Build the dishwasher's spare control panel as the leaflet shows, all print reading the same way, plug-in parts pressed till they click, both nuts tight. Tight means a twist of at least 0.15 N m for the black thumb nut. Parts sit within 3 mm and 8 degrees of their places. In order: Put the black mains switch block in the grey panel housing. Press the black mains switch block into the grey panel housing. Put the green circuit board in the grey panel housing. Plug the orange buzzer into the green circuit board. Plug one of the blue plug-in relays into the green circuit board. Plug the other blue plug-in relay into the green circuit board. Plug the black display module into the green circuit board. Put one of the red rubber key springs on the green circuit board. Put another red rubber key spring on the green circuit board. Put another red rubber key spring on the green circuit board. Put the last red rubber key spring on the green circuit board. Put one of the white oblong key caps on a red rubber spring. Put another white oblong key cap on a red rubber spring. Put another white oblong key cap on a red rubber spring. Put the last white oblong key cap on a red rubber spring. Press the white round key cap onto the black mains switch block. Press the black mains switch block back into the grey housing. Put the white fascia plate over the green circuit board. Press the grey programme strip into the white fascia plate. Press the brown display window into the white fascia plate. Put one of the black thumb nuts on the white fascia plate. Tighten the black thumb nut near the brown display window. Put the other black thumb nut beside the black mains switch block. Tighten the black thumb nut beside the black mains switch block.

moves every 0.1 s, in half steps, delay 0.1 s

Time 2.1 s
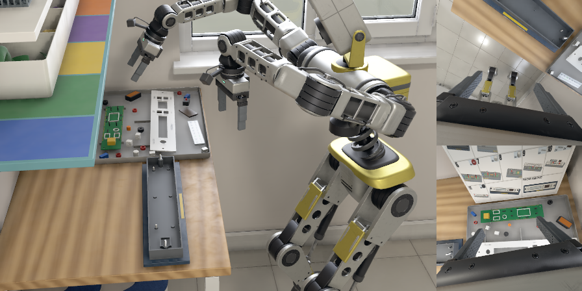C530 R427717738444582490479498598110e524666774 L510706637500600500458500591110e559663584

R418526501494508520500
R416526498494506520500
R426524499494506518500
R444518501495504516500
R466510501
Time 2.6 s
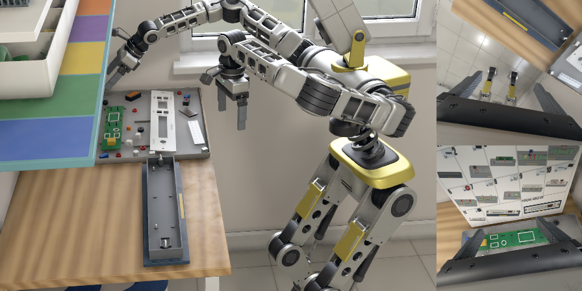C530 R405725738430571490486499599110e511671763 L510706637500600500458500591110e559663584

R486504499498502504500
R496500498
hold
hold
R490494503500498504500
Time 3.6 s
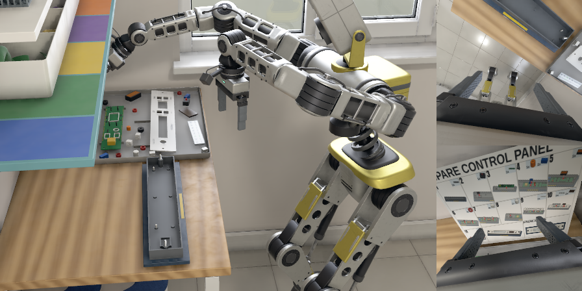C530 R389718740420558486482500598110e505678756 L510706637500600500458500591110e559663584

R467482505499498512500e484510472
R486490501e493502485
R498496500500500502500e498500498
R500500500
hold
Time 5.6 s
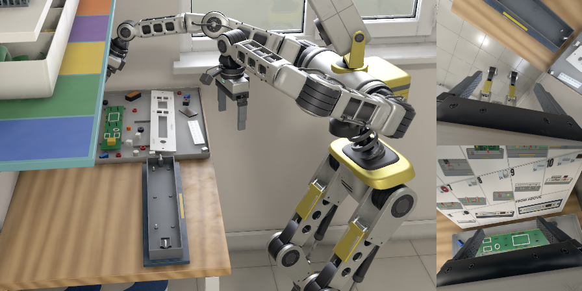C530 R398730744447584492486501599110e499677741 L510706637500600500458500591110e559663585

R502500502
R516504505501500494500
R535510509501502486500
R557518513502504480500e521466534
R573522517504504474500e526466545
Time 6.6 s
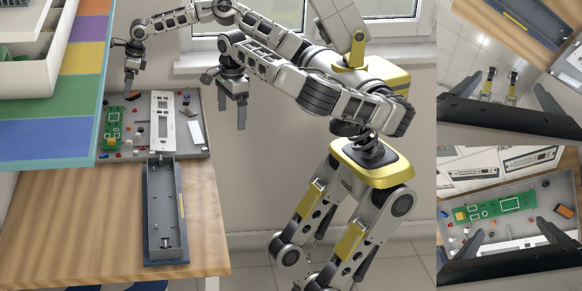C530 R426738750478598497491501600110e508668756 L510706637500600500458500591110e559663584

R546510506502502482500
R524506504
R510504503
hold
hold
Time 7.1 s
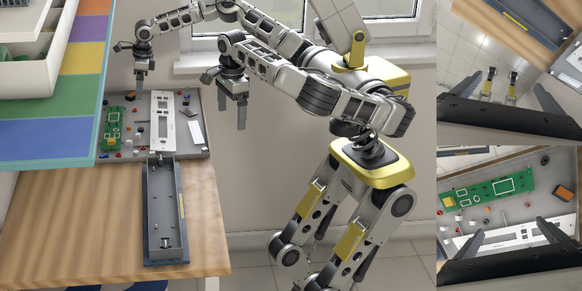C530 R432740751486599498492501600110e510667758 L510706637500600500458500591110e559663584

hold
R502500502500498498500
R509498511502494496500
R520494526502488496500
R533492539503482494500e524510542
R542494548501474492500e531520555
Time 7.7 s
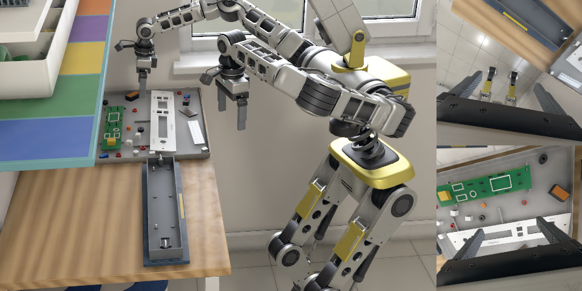C530 R435739755489599499485499599110e511667760 L510706637500600500458500591110e559663584

R547496555501468492500e537526560
R553496557503464490500e541532562
R559498560503462490500e545544562
R557502557503460492500e547554558
R555508553503458494500e545566554
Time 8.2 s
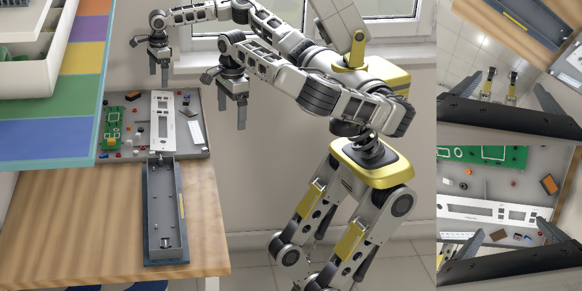C530 R450738770497600498454500589110e522675776 L510706637500600500458500591110e559663584

R552508549502456496500e544572546
R548512543502460496500e539576536
R543516536502464496500e532578523
R537516530502468498500e527576514
R532516521502472500500e520574506
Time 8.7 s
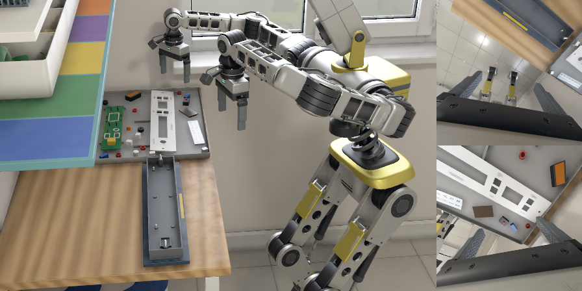C530 R463741782500600499425501566110e533696787 L510706637500600500458500591110e559663584

R527514514502476500500e514562499
R519512508502482498500e509550495
R516510505502488498500e503540494
R510506503500492500500e502526496
R504502502500496500500e502512498
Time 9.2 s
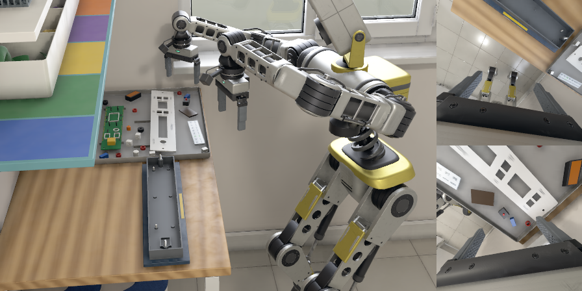C530 R468744785500600500414500551110e537712787 L510706637500600500458500591110e559663584

R502502500
hold
hold
R502506500500494500491
R502514498500488500474e506498503
R503524494500480500500e510494505
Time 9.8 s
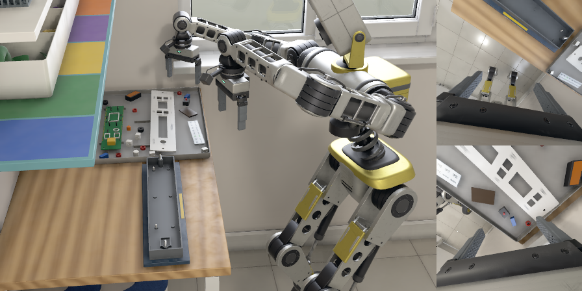C530 R469745785500600500412500548089e538714787 L510706637500600500458500591110e559663584

R501528492500476500482e511496507
R503530490500474500500e510504505
R505530490500474500483
R507530491498474500500
R507534493500474500491
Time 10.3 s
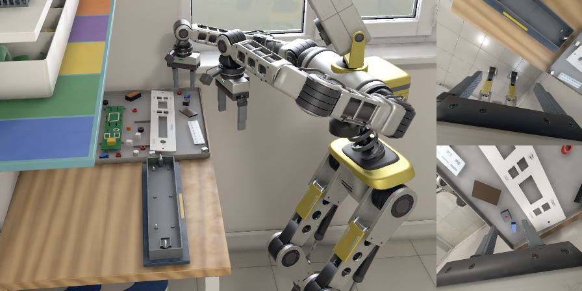C530 R470752783500600500404500529049e540714788 L510706637500600500458500591110e559663585

R503528494500478500500
R501518494500486500500
R500508496500492500500
hold
hold
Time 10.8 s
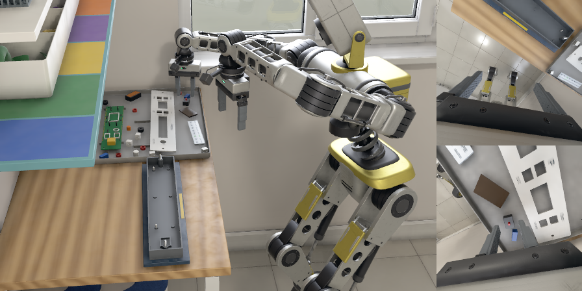C530 R471758781500600500401500512040e541717788 L510706637500600500458500591110e559663585

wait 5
R500508500500500500503
R500516500500500500494
R500524500
R500530500500502500492
R500528502
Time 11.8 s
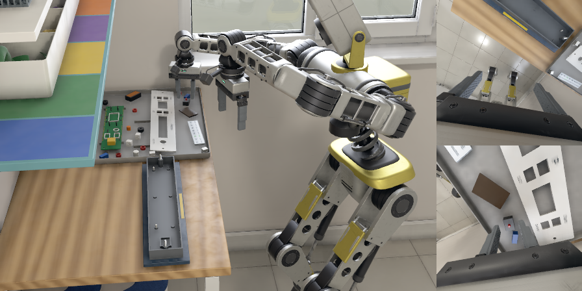C530 R471761781500600500401500512040e542718788 L510706637500600500458500591110e559663585

R502520502
R502510500
hold
hold
R500500500498500500468
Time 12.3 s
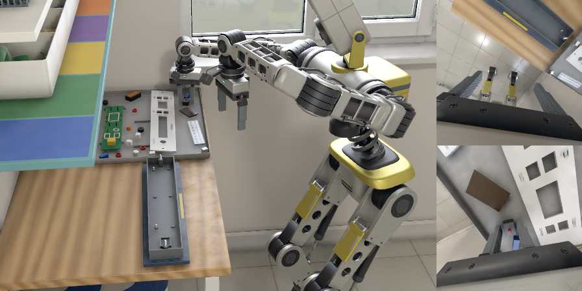C530 R471766781500600500401500513032e542720788 L510706637500600500458500591110e559663585

hold
hold
hold
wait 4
R498488500 L510502481500502500500
R496472502 L522506460500506500500
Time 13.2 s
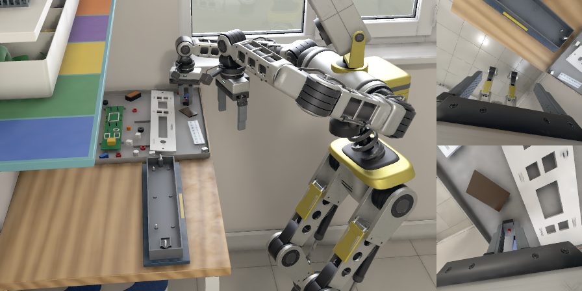C530 R471766781500600499401501513021e542720788 L510706636500600500458500591110e559663585

R498456502 L536510435500510500500
R502448502 L547512422500512500500
R502442502 L552514416500512500500
R500440502 L554516415500512500500e568518432
R500442502 L554516413500512498500e574520436
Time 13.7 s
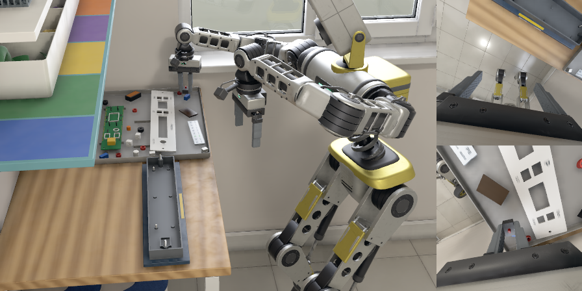C530 R471751782500600499401500513021e540715788 L523710615499600500469499595110e574668565

R502446500 L554514411500514498500e576524443
R500456500 L552516412500514498500e577528451
R498468500 L550516416498512500500
R500486500 L548516418498512500500
R500496500 L550516418500512500500
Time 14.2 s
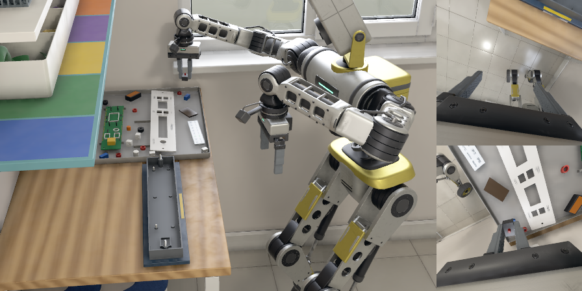C530 R471741782500600499401500513021e538711788 L536714593500600500479500598110e591674553

L552516416500512500500
L556514415498512498500
R500500500 L556514417498512498500
L556514419500514500500
L552516416500514500500
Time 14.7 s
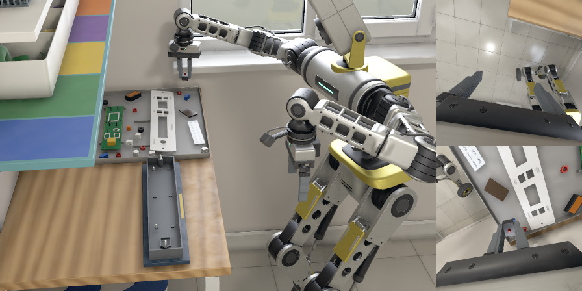C530 R471741782500600499401500513021e538710788 L550718571500600500491500600110e613684547

L550516418498512500500
R500500500 L540512435498510500500
L530508455
L516504475500502498500
L505500492500502498500
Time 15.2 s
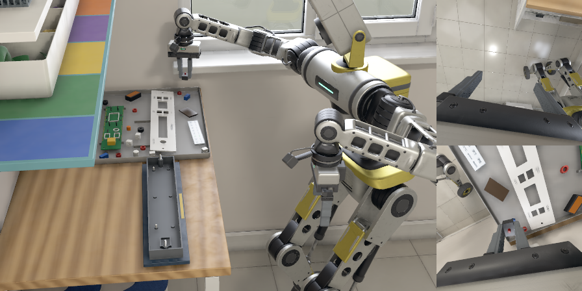C530 R471741782500600499401500513021e538710788 L561721553500600500500500600110e629690548

hold
hold
hold
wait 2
R500502496
R499504492
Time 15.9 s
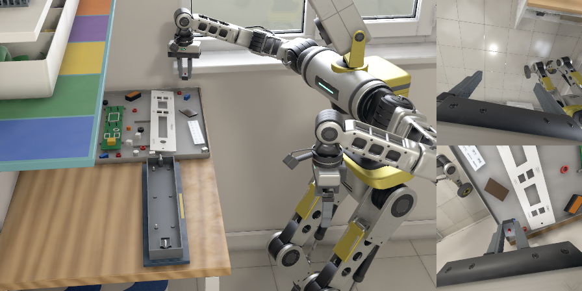C530 R471741782500600499401500513021e538711788 L561721553500600500501500600110e629690548

R497508486500502500500
R496510480500504500500e496508496
R494512473500506502500e495512493
R495514467500506502500e493512493
R495516461500506500500e491510493
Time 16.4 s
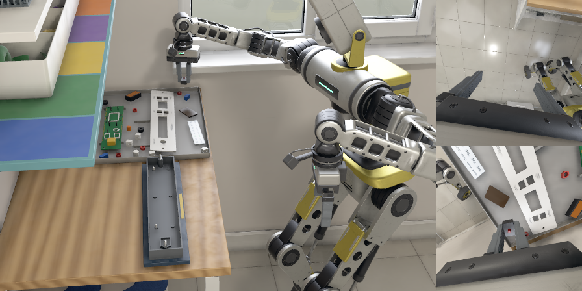C530 R470743777500600500401500516021e537712788 L561721553500600500501500600110e629690548

R492516457500506500500e487508493
R492514453500506500500e485506493
R493514449500506500500e483506490 Le502496500
R493512445498504500500e483506488
R493512443498504500500e481508486
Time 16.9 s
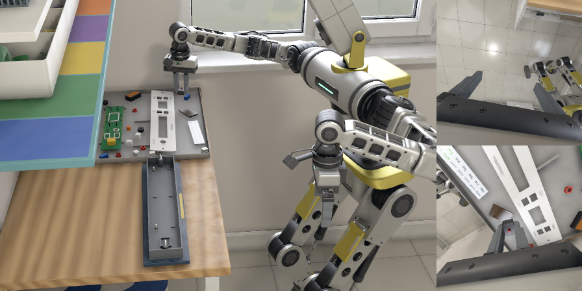C530 R468748764500600500402500522021e534714786 L561721553500600500501500600110e629690548

R493510441500506500500
R494508437 L500502498
R496506431498504500500e472514477
R497504425498504500500e470514473 L500500500
R499500420500504500500e467512469
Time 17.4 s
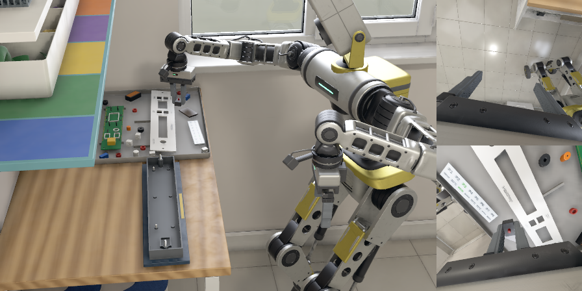C530 R466750746500600500403500526021e527716781 L561721553500600500501500600110e629690548

R502498414500504500500e463508467
R504494410e461504464
R506490408498504500500e459498462
R512486407e461488462
R516484411500502500500e463482463
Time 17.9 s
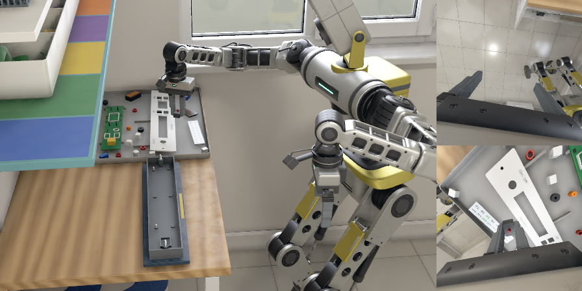C530 R468748720500600500404500530021e515717769 L561721553500600500501500600110e629689548

R520480417500504500500e465476467
R521482424e467472469
R522480432498504500500e472468473
R523480442498504500500e478464478
R525484450500506500500e482462482
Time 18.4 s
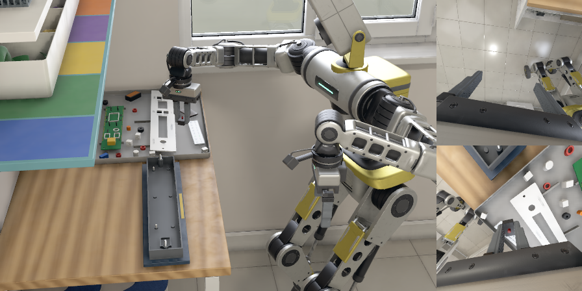C530 R473743700500600500406500533021e506709761 L561721553500600500501500600110e629689548

R524486458500506500500e485464487
R521486468500506500500e489466489
R518488476498506500500e493466493
R518490480498506500500e494466495
R515492487500506500500e496474496
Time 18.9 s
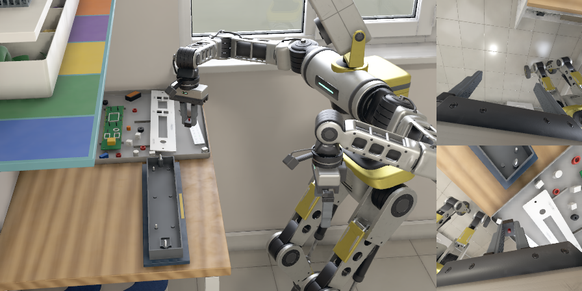C530 R479740692500600500408500538021e503701758 L561721553500600500501500600110e629689548

R511492491500506500500e498478498
R509496493500506500500e498482498
R507498495e498488500
R504498498e500494500
R502498500e500498500
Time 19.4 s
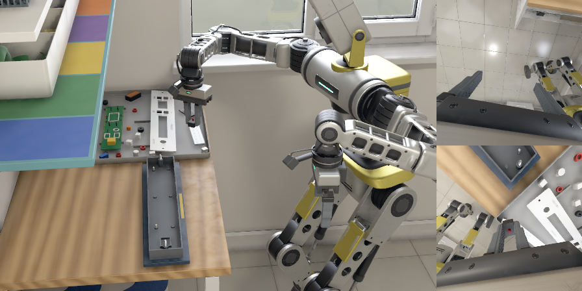C530 R481738690500600500409500542021e503696757 L561721553500600500501500600110e629689548

R500500500500502500500e500498500
R500500500
hold
hold
B500500497
B500500486
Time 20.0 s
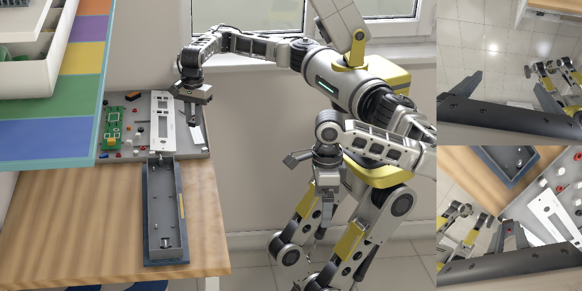C530 R481738690500600500410500543021e503695757 L561721553500600500501500600110e629689548

B500500469
R500500502 L498500502 B500500453
B500500442
R500500502 L498500502 B500500436
B500500433
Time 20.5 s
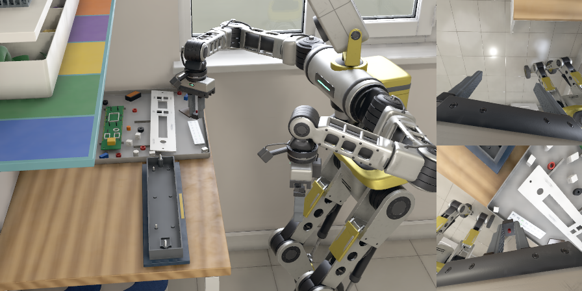C530 R484738706500600500416500554021e514695770 L545721560500600500514500599110e612689546

B500500436
B500500443
B500500455
L500500498 B500500470
B501500487
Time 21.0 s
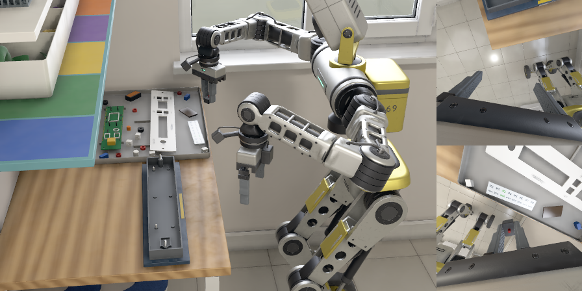C530 R494738733500600500431500572021e540695789 L519721576501600500537500593110e580689547

R498500496 L502500496 B507500498
B521500502
B537500501
R496502502 B549500500
B555500500
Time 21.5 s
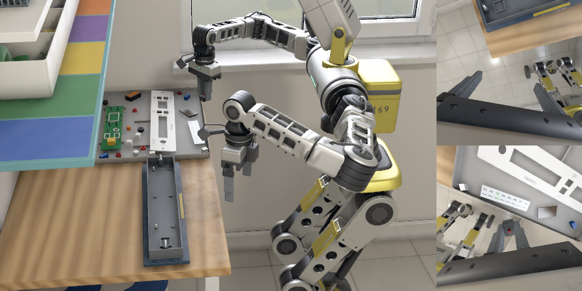C530 R487738733499600500432499573021e531695788 L511721576500600500538500593110e572689547

B555500501
B550500501
B540500500
B526500500
B511500501
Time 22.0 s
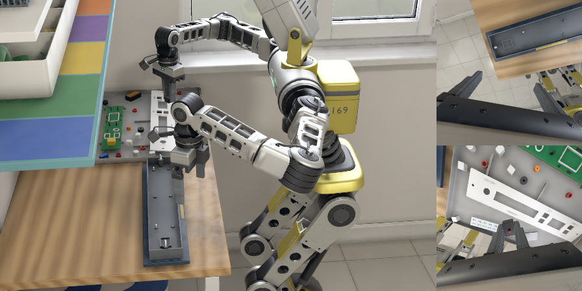C530 R458738731500600500432500573021e504695787 L482721575501600500537500593110e545689545

B501500505
B498500514
B499500525
R498502498 B500500535
B500500544
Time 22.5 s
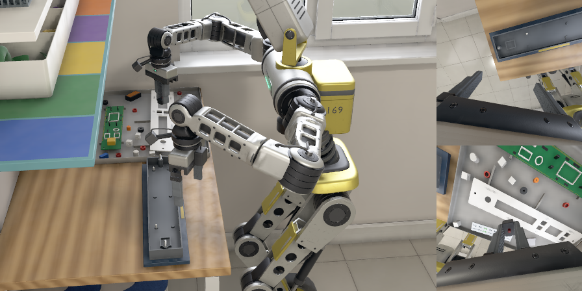C530 R454738727500600500429500570021e497695784 L484721571501600500534500594110e547689544

R500500498 L502500500 B501500552
L502500498 B501500560
B500500566
B500500571
R500498500500498500500 L502500500 B500500575
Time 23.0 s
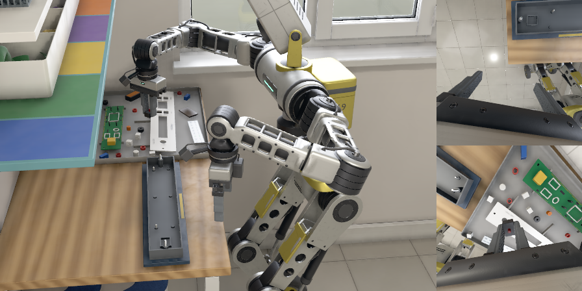C530 R445738703500600500416500554021e475695767 L507721557500600500514500599110e575689544

B500500579
R500500498 B500500580
B500500579
B500500578
B500500575
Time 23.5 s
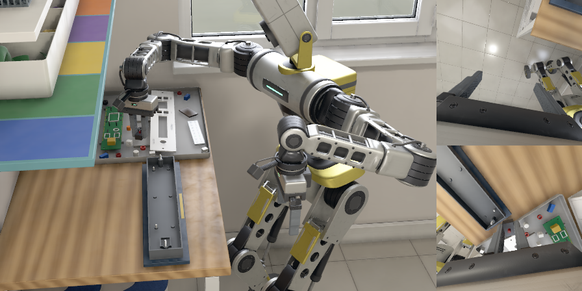C530 R442738666500600500403500526021e452695737 L544721545500600500484500599110e613689552

B500500571
R500500502 B500500566
B500500559
B500500551
B500500543
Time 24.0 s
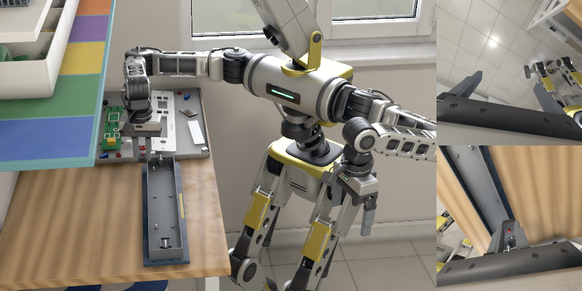C530 R449738633500600500400500498021e439695701 L581721545500600500457500590110e647689572

B500500534
R500500502 L498500500 B500500524
B500500513
R498500502 L496500500
R498500502500502500500
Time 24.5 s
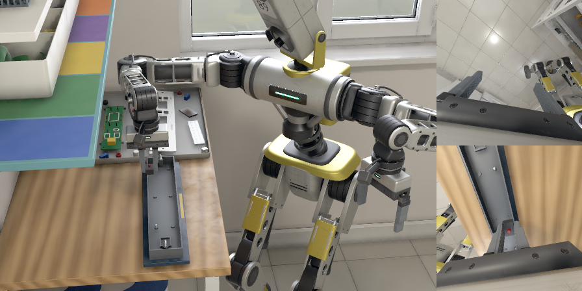C530 R454738622500600500401500489021e437695691 L593721547500600500449500586110e654689579

hold
hold
hold
R503502484
R509504467
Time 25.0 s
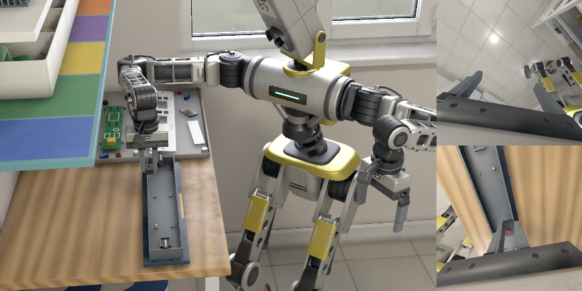C530 R454738621500600500401500490021e437695690 L593721547500600500449500586110e654689578

R515506445
R520506432
R525508428
R525510428498498500500
R523512426
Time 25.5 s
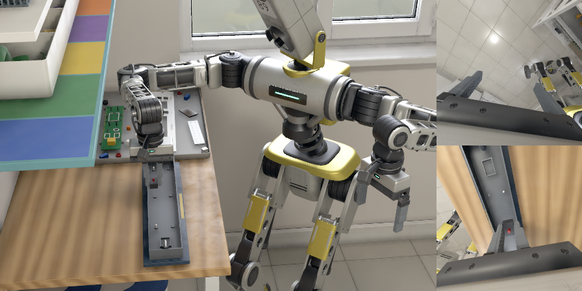C530 R459740606500600501401500489021e439696676 L593721547500600500449500586110e654689578

R523510426
R520508440
R514506457
R506502478
hold
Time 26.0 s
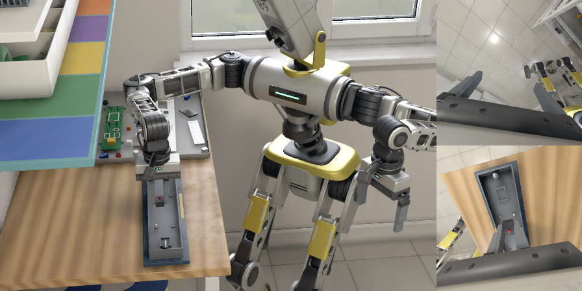C530 R464742590500600500401500489021e446697660 L593721547500600500449500586110e654689578

hold
R500500500
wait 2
R503506484
R507516467
R512526451
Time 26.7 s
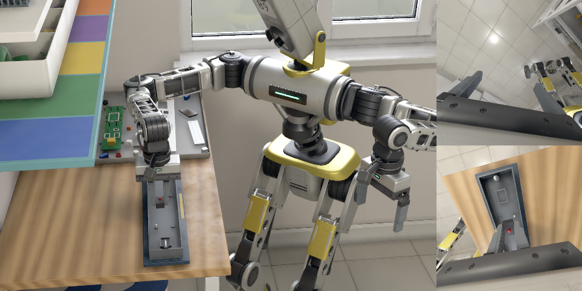C530 R464743588500600500401500489021e448698656 L593721547500600500449500586110e654689578

R513528443e535502449
R513524449
R510518461
R504512480
hold
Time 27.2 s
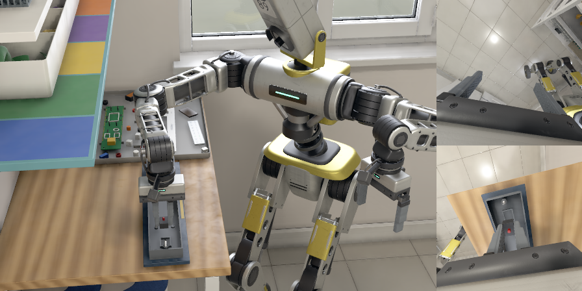C530 R467749576500600500401500489021e455699647 L593721547500600500449500586110e654688578

hold
hold
hold
R500506500
R500514500
R500524500
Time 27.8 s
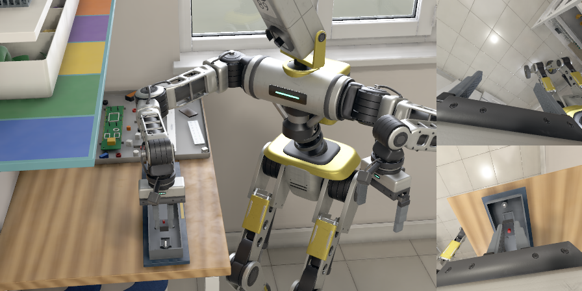C530 R467750575500600500401500489021e455699646 L593721547500600500449500586110e654689578

R500532500
R500536500
R500534500
R500526500
R500518498
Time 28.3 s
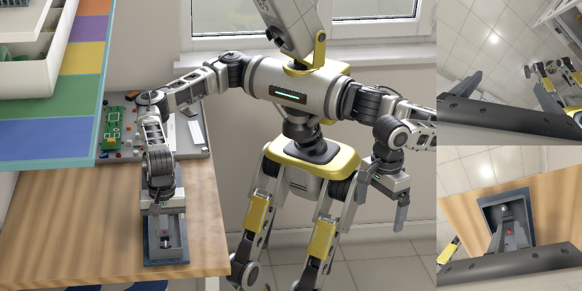C530 R467758575500600500401500489021e456703646 L593721547500600500449500586110e654689578

R500508498
R500502500
hold
R500500500500500498500
hold
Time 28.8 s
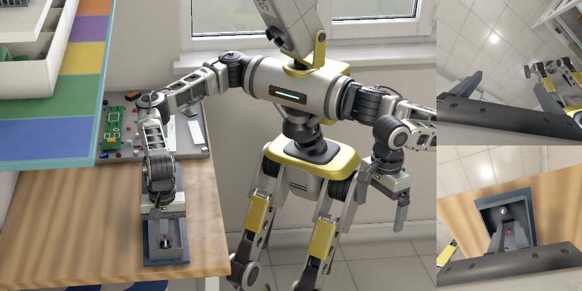C530 R467761575500600500401500489021e456704646 L593721547500600500449500586110e654689578

hold
hold
R500500502
R500500504
R500502502
R500504500
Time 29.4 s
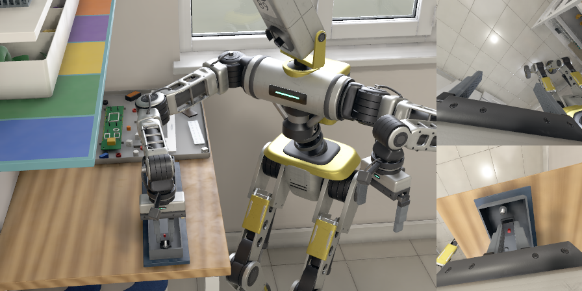C530 R467761575501600500401501489021e456705647 L593721547500600500449500586110e654689578

R500506500
R500508500
R500510500
R498514500
R500514500
R500516502
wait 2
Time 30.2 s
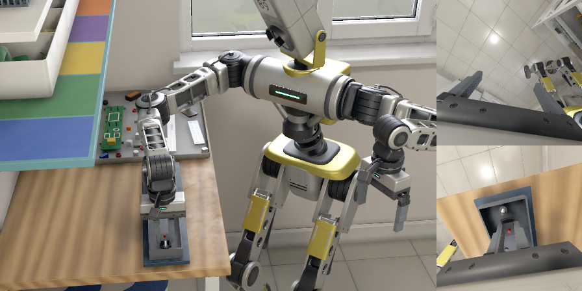C530 R467761575500600499401500489021e456705647 L593721547500600500449500586110e654688578

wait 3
R500510502
R498506502
R498500502
R498496502
R500496502
hold
R500502502
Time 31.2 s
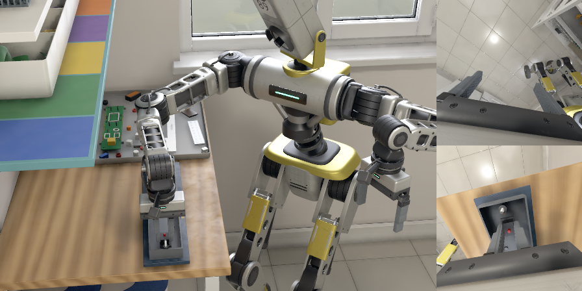C530 R467761576501600500401501489021e455705647 L593721547500600500449500586110e654689578

R500506502
R500508502
R500506500
R500510500
hold
R500512500
hold
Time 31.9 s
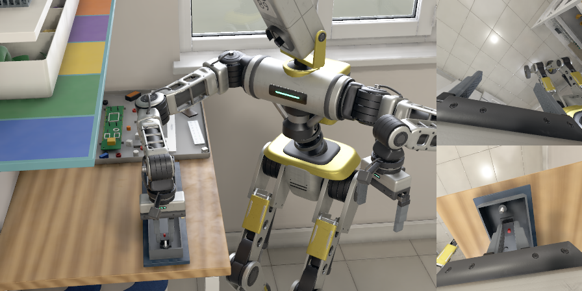C530 R467761576500600500401500489021e455705647 L593721547500600500449500586110e654688578

hold
hold
hold
R502510500
hold
R502510498
hold
R504510498
hold
R504510498
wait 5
R504508500
hold
R506508501
hold
